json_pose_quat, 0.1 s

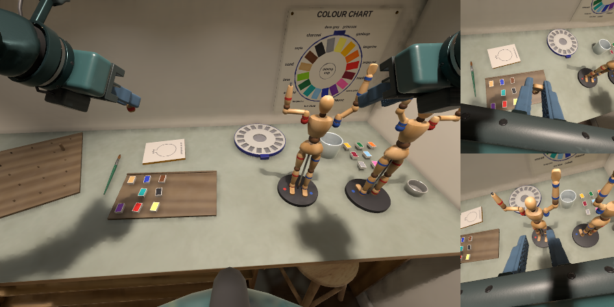R 428 -244 391, 70 6 -71, 9 -100 0, 31. L 452 182 380, 67 -24 -70, -34 -94 0, 16. Base. Head 0 41. Camera 114 -1 548, 75 0 -66, 0 -100 0
{"right": {"position": [0.428, -0.244, 0.391], "rotation": [0.017, -0.923, -0.040, -0.382], "gripper": 0.031}, "left": {"position": [0.452, 0.182, 0.380], "rotation": [0.067, 0.909, -0.159, 0.380], "gripper": 0.016}, "base": [0.000, 0.000, 0.000], "head": [-0.002, 0.720]}

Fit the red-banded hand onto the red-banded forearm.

{"right": {"position": [0.427, -0.244, 0.392]}, "left": {"gripper": 0.000}, "base": [-0.002, -0.026, -0.004]}
